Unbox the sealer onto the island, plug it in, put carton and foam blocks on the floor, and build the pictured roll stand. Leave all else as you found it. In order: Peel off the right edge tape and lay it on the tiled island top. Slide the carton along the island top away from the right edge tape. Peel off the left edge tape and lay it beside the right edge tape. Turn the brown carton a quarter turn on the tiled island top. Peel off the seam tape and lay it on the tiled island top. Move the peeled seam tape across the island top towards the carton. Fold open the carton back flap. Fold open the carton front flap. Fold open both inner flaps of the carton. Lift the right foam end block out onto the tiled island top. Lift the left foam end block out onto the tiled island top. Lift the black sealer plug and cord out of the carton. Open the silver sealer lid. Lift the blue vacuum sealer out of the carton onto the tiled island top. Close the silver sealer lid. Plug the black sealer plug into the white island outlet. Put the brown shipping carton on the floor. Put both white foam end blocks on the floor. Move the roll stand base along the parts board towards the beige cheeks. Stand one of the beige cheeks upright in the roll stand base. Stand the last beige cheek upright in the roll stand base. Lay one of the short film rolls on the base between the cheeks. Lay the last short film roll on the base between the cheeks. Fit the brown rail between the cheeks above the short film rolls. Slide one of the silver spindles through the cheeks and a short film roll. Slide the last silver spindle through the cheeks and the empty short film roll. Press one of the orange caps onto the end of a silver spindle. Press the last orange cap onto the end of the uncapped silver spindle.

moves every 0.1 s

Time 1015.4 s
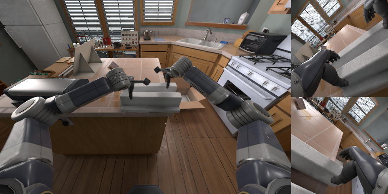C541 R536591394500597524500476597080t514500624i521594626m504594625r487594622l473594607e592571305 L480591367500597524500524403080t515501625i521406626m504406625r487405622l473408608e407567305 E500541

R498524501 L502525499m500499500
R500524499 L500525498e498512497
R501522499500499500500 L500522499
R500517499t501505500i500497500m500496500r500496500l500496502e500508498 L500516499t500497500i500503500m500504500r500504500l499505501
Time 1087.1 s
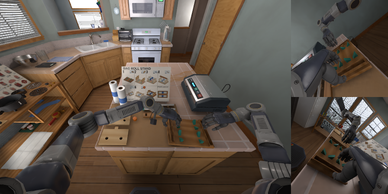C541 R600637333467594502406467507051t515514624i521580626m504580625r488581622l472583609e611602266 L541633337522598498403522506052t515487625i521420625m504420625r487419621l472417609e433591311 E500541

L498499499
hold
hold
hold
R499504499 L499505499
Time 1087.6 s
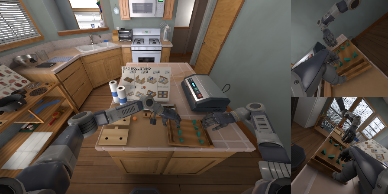C541 R600637333467594502406467507051t515514624i521580626m504580625r488581622l472583609e611602266 L540633337522597498403522506052t515487625i521420625m504420625r487419621l472417609e433591311 E500541

R499509499 L499510499
R498514499500499500500 L499515498
R498517499 L498517498501500500500
R498515498 L498515499e501505498
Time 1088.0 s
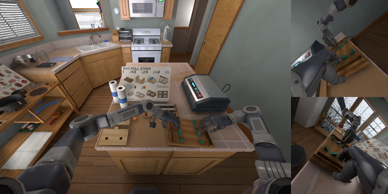C541 R600643333467594501406467506051t515514624i521580626m504580625r488581622l472583609e610603267 L540640337522598498403522506052t515487625i521420625m504420625r487419621l472417609e433595309 E500541

R498511498 L499511499
R499509499 L499508499
R499507499 L499508499
R499503499 L499504499
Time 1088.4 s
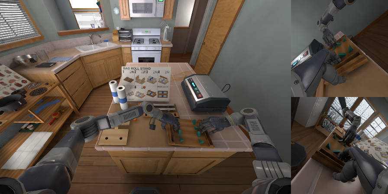C541 R600648333467594501406467506051t515514624i521580626m504580625r488581622l472583609e609604267 L540644337522598498403522506052t515487625i521420625m504420625r487419621l472417609e434596308 E500541

hold
R499499499
Rt500505500i500496500m500496500r500496500l500496500 Lt500495500i500504500m500504500r500504500l501504500
Rt500512500i500488500m500488500r500488500l500488500 Lt500487500i500512500m500512500r500512500l501511500
Rt500512500i500488500m500488500r500488500l500489500 Li500512500m500512500r500512500l500511500
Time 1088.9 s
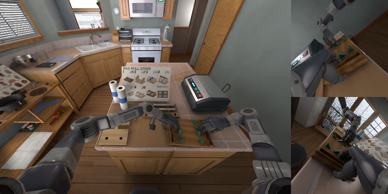C541 R600648333467594501406467506036t515521624i521572626m504573626r488573622l472574609e609604267 L540644337522598498403522506036t515479625i521428626m504428626r487427621l473425609e434597308 E500541

Rt500511500i500487500m500488500r500488500l500489500 Lt500489500i500512500m500512500r500512500l500510500
Rt500503499i500497499m500498499r500499499l500495500 Lt501496499i500502499m500500499r500501500l500505500
Rt501516496i499492498m500496498r500496499 Lt502483495i500507498m500502498r501503499
Rt503527491i499487495m500494497r500495498 Lt503471490i500513496m500505497r501505498
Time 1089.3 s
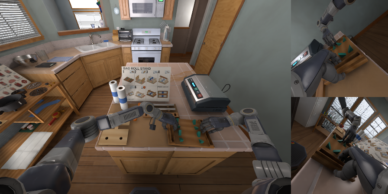C541 R600648333467594501406467505031t515524624i521570626m504571625r488571622l472567609e609604267 L540644337522598498403522506031t515476624i521430625m504429625r488429622l473432609e434596308 E500541

Rt503530490i499484495m500492497r500495499 Lt503470489i500515495m501508497
Rt503530489i499481494m500490497l500499500 Lt503470489i499518495m501510497l500502500
Rr500494498l500498500 Lt503470490
Ll500502500
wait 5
R498494499500501498500 L498497499500499498500
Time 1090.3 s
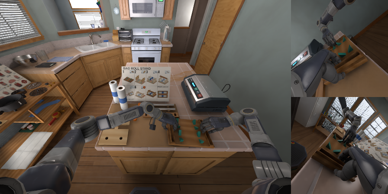C541 R600648333467595501406467505030t514525624i520570625m503571625r487571622l472566609e609604267 L540644337522598498403522506030t515475624i521431625m504430625r488429622l472434610e434596308 E500541

R497488498500501497500 L496495499500499496500
R492484499500500496500 L492492499500500495500
R485485499500500497500 L485492498500500496500
R474490499500500498500e497505495 L473494498500499497500
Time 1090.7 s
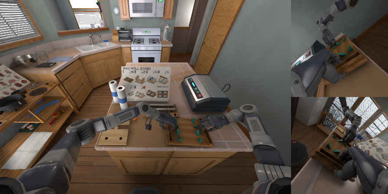C541 R596643333472596501404472505030t514524624i520569625m503570625r487571622l472566609e609605265 L537643336526596498404527506030t515476624i521431625m504430625r487429622l472434610e429599306 E500541

R464494500e494509496 L463496498500498499500
R460497501501499500500e491512498 L459497498
R460499501e490512500 L459498498500498499500
R461499501500499501500e490511501 L460498498
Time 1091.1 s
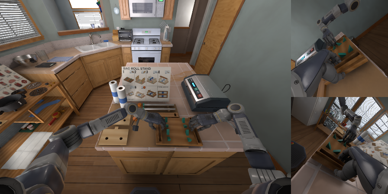C541 R578642334473596501404473503030t514524624i520569625m503570625r487571622l472566609e606610262 L519642336528596499404528504030t515475624i521431626m504430625r487429622l472434610e416601299 E500541

R461498500500499501500e490510503 L460498497499499500500
R461498500500499500500e490509503 L460498497499498500500
R462499500500499500500e490508504 L462499498
R472503500e492506503 L471503498
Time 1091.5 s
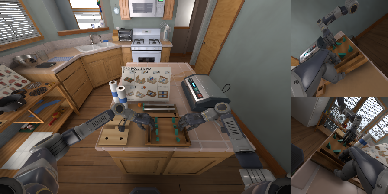C541 R563642335473596500404473502030t514525624i520569625m503570625r487571622l472566609e601615263 L504642336527596499404527502030t515475624i521431626m504430625r487429622l472434610e405603290 E500541

R484507500 L483507498
R494509500 L493508499500499500500
R499508499t502523493i500486496m501493498r501496499 L499507499t502477493i500513496m500507498r500504499
R501504499t501508498i500495499m500498499r500499500 L500504499t501492498i500505499m500502499r500501500
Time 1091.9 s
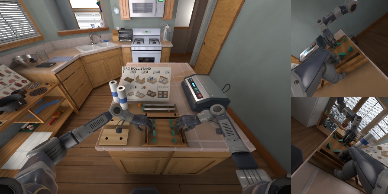C541 R559646335472596500404473501031t514524624i520570625m504570625r487571622l472566609e599616264 L499646336528596499404528501031t515476624i521430625m504430625r487429622l472434610e404605287 E500541

Rt500499500i500501500m500501500r500501500l500501500 Lt500501500i500499500m500499500r500499500l500499500
Rt500498500i500502500m500502500r500502500l500503500 Lt500502500i500498500m500498500r500498500l500497500
Rt500497500i500503500m500503500r500503500l500504500 L500501499t500503500i500497500m500497500r500497500l500496500
Rt500496500i500504500m500504500r500504500l500505500 Lt500504500i500496500m500496500r500496500l500495500
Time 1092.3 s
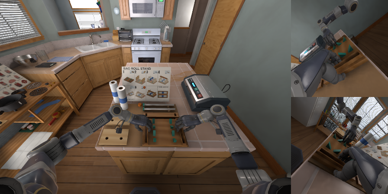C541 R559646335472596500404472502037t514521624i521573625m503573625r487574622l472569609e600617264 L499646336528596499404528501037t515479624i521427626m504427625r487425622l472431610e404605287 E500541

Rt500490500i500510500m500511500r500508500l501513500 Lt500510500i500491500m500489500r500491500l500487500
Rt501492501i500507500m500512501r500506500 Lt500508500i500493500m500488500r500494500
Rm501505501l500509499 Li500496500m500496500l500491499
Rt501499500m501498500 Lt500501500
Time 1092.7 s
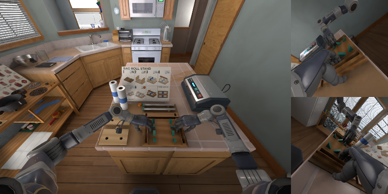C541 R559647335473596500404473502054t515513625i521581626m504583625r487581622l473581609e599617264 L499647336528596499404528501053t515487624i521420626m504418625r487419622l472419609e404605287 E500541

Rl500502500 Lm500501500
hold
Lm500501500
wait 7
R500500499 L500500499
hold
hold
hold
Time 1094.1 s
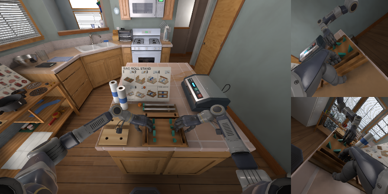C541 R559647335473596500404473502052t515513624i521581626m504580625r487581622l472583609e599617264 L500647336528596499404528501052t515487624i521420626m504420625r487419622l472417609e404605287 E500541

R500490499 L500491498e498494504
R500480499 L500480498e496489506
R500471499 L500471499e495486508
R500467498 L500467499e496485509
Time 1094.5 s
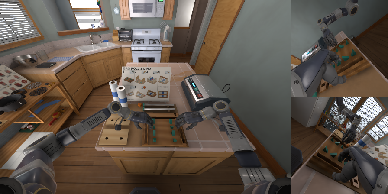C541 R560637335473596500404473502052t515513624i521581626m504580625r487581622l472583609e601614265 L500637336528596499404528501052t515487624i521420626m504420625r487419622l472417609e402601289 E500541

R499470499 L500470499e497487508
R499477499 L500477499e498490506
R500487499 L499487499
L499496499
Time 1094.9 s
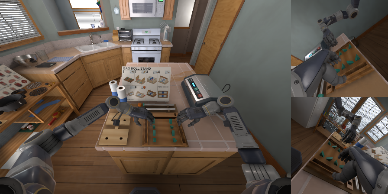C541 R560629335473596500404473502052t515513624i521581626m504580625r487581622l472583609e604611267 L500629336528596499404528501052t515487624i521420626m504420625r487419622l472417609e401596291 E500541

hold
R499500499
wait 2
Li500499500m500501500
Lt500506501i498493501m500510497r500506498l501502500
Lt500515501i496484500m501529479r501524488l502516499
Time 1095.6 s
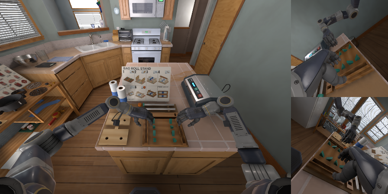C541 R559629335473596500404473502052t515513624i521581626m504580625r487581622l472583609e604611267 L500629336528596499404528501055t515491625i520414626m505428623r487424620l473419609e401597291 E500541

Lt500521499i495479498m501534460r502539465l505535486
Lt500518498i496484497m501520461r502530456l506541461
Li498491498m501505475r502513461l504524455
Li499497499m501501489r501502480l501507472
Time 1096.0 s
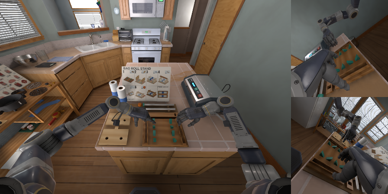C541 R559629335473596500404473502052t515513624i521581626m504580625r487581622l472583609e604611267 L500629336528596499404528501071t514511623i515395624m506455580r490460574l479463572e401597291 E500541

Lm500501494
Lm500501497r500500498l501500498
R506496498499501501500t500491500i500508500m500509500r500509500l501505500 L493500499502500501500t501492502i500513502l500499497
R516491497498503502500t500483500i500517500m500517500r500517500l500512498 L481501500506500502500t501489502i500518502r500500499
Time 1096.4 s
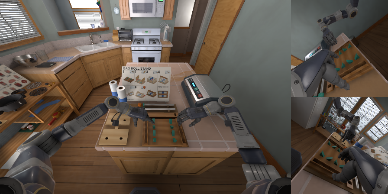C541 R562628335471596499404471503063t515508624i521586626m504586625r487587622l473587609e604611266 L497629336527596502404527502063t515507624i515403625m506456574r490460567l479462561e400597290 E500541

R528484495497506503500t500477499i501522499m500523500r500523500l500516495 L467502501511499504500t500487501i500515501l500499498e481498480
R539479493495508505500i500516498m500517500l499513494e514486493 L455504502514498506500t500490500i500511500e475497471
R545477493494509506500l499509495e521478491 L448504502516498507500t500491499i500511500e475499465
R547476493493510506500e521476492 L447505502516498507500t500491500i500511500e477501462
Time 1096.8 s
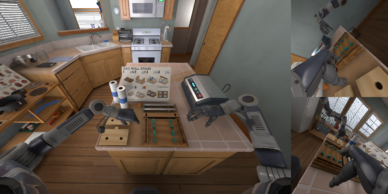C541 R577620333465594497407466515096t515489623i521603625m504606625r487606622l472602603e610606263 L480631338519596521402519504043t515495625i515418626m506456574r490460566l479461560e390597278 E500541

R548476494492511507500e521473492 L448506503516498507500t500490500i500504500e481502461
R548476495492511508500t500499500e518474494 L448506504516498507500t500499500i500501500e486504459
R548477495492513508500e512478498 L453505503515499507500t500487498i501515497m500500499r500500499l500500499e490504463
R547478495491514509500e509480501 L462504502512499506500t500499500i500502500m500501500r500499500l501500500e494503471
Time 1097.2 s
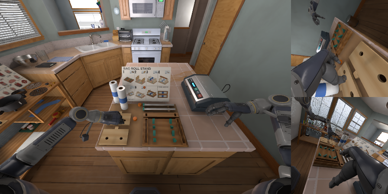C541 R598610331453588493417458536096t515488623i520603625m504606625r487606622l471604602e618595260 L457633341509589544400508504029t515486624i515427625m506456574r490460566l479461559e383598260 E500541

R547480495489515510500e508480503 L476502501507499503500t500496500r500500501
R544482496488517510500e508481504 L490501500m500500501r500500501l500500501
R538487497488517511500 L498500500500500501500
R531494498488518511500
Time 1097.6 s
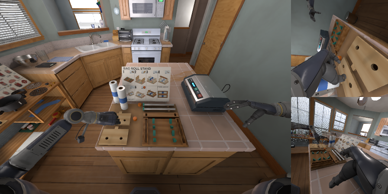C541 R619601329434575493441454566096t515488623i520603625m504606625r487606622l471604602e621587261 L451634342506587550400504504026t515482624i515425626m506457575r490460566l479461560e383599255 E500541

R523499499488518511500
R516504499488517511500
R509505499491513508500
R503502499496506503500 L499500499
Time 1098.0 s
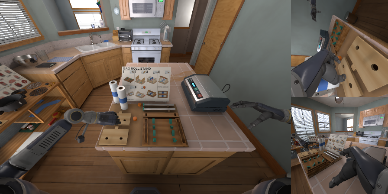C541 R625602329423564498464459584096t515488623i520603625m504606625r487606622l471604602e621588258 L451634342506587550400504504026t515482624i515425626m506457575r490460567l479461560e382599255 E500541

hold
R498500500500500500500
hold
hold
hold
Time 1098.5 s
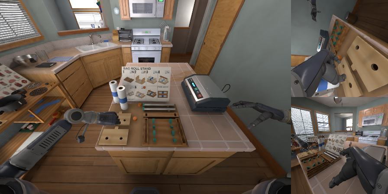C541 R625602330423564498464459584096t515488623i520603625m504606625r487606622l471604602e621589258 L451634342506587550400504504026t515482624i515425626m506457575r490460567l479461560e383599255 E500541

L499505499
L499512499
L499519500
L499523500
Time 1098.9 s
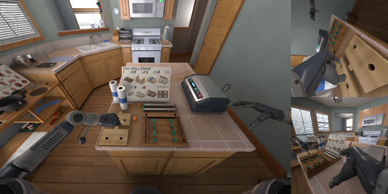C541 R625602330423564498464459584096t515488623i520603625m504606625r487606622l471604602e621589258 L450639342506587550400504504026t515482624i515425626m506457575r490460567l479461560e384601254 E500541

L499522500
L499518500
L500514499e503504499
L500511499e501502499
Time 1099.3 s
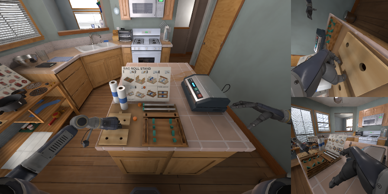C541 R625602330423564498464459584096t515488623i520603625m504606625r487606622l471604602e621589258 L450647342506587550400504504026t515482624i515425626m506457575r490460567l479461560e386605253 E500541

L499506499
hold
R499499499 Lt501494500i500506500
hold
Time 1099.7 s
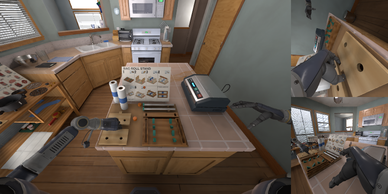C541 R625602330423564498464459584096t515488623i520603625m504606625r487606622l471604602e621589258 L450649343505586550400504504026t514482624i515425626m506457575r490460567l479461560e386605253 E500541

Li500506500
Lt501495500i500506500
Lt501495500i500506500
Lt501494500i500506500
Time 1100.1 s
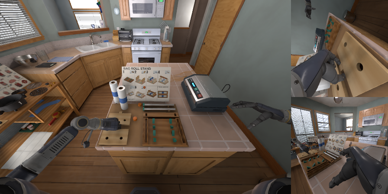C541 R625602330423564498464459584096t515488623i520603625m504606625r487606622l471604602e621589258 L450649343505587550400504504020t514480625i515433626m506457575r490460567l479461560e386605253 E500541

Lt501493500i499501500
Li500500499
Lt502492499
Lt502491499
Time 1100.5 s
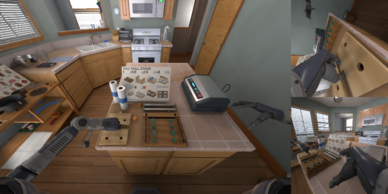C541 R625602330423564498464459584096t515488623i520603625m504606625r487606622l471604602e621589258 L450649343505587550400504504016t513477625i515435625m506456575r490460567l479461560e386605253 E500541

L501501499
Li500499500
Lt502494500
hold
Lt502497499
Lt503491498i501506499m500500498r500500499l500500499
Lt503485496i501512497m500500497r500500497l501500497
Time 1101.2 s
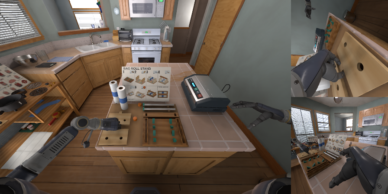C541 R625602330423564498464459584096t515488623i520603625m504606625r487606622l471604602e621589258 L450649343505586550400504504012t513473625i516434625m506456575r490460566l479461560e387605253 E500541

Lt504480494i502515495m500500497
Lm500500497r500500497l501499497
Lt504481494i502514495m500500497r500500497l501500497
Lm500500497r500500497l500500498
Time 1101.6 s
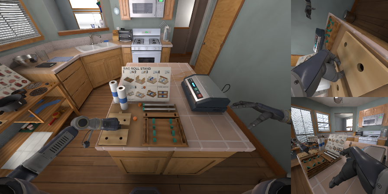C541 R625602330423564498464459584096t515488623i520603625m504606625r487606622l471604602e621589258 L450649343505587550400504504009t513470624i516437625m506456571r490460563l479460556e386605253 E500541

Lm500500497r500500497l500500498
Lm500500497r500500497l500500498
hold
Lm500500497r500499498l500499498
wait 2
Lm500499498r499499499l500499499
hold
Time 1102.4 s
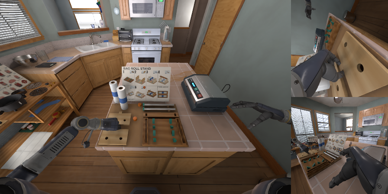C541 R625602330423564498464459584096t515488623i520603625m504606625r487606622l471604602e621589258 L450649342505587550400504504009t513470624i516437625m506455563r490459557l478459552e387606253 E500541

hold
L500492498498500500500r500499499
L500484496495500500500
L499476494492500500500t503487497i501510498r500499499
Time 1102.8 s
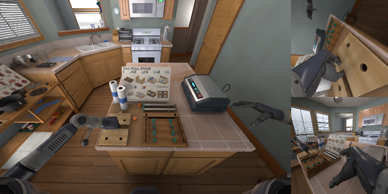C541 R625602330423564498464459584096t515488623i520603625m504606625r487606622l471604602e621589258 L451645341505589545400504504009t513470624i516436625m506455563r490458556l478459551e385603254 E500541

L499472491490500499500t503492498i501506499r500499499
L499471487489500499500t502491498i501508498e490478512
L499473484489500500500t502489497i502511496
L499476481489500500500t502488497i502513496
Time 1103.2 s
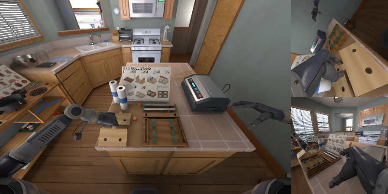C541 R625602329423564498464459584096t515488623i520603625m504606625r487606622l471604602e621589258 L450634336506595531400505503009t514469624i516435625m506455563r490457556l478459551e381594259 E500541

L499479479489500500500t502486496i502514496
L499482476489500500500t502484495i502516495
L499486474489500500500t502483495i502517495e494487497
L499490472489500500500e494488495
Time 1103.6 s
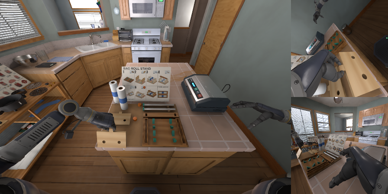C541 R625602329423564498464459584096t515488623i520603625m504606625r487606622l471604602e621589258 L450625324505599513400505502009t513469624i515436625m506455563r490457556l478459551e378588259 E500541

L499493471490500500500
L499492473495500500500
L499487478502500500500
L500478486513500500500
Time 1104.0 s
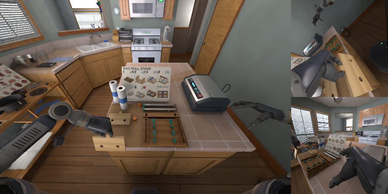C541 R625602329423564498464459584096t515488623i520603625m504606625r487606622l471604602e621589258 L450620313505599512400505502009t514469624i515436625m506455563r490457556l478459551e377586253 E500541

L501471493521500500500e497499472
L506469496524497500500e499500473
L514471499523493501500
L527480503515487502500
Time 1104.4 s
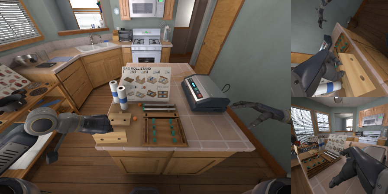C541 R625602330423564498464459584096t515488623i520603625m504606625r487606622l471604602e621589258 L453608314502591542400504498009t514469624i515436625m506455563r490457556l478459551e376586242 E500541

L539489507507483501500e500489545
L544494509502481501500t501484495e508494573
L545497509500480500500e522492588
L545497509500479500500e534473594
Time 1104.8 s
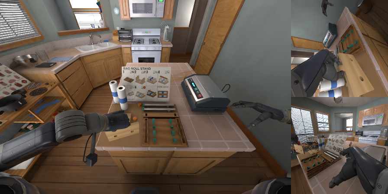C541 R625602330423564498464459584096t515488623i520603625m504606625r487606622l471604602e621589258 L471605318488588545405502470009t513469624i515436625m506455563r490457556l478459551e380582271 E500541

L546497508500478500500e551452594
L547497508500478500500e567442584
L548496509500478500500e580455567
L549496510500477500500e585476551
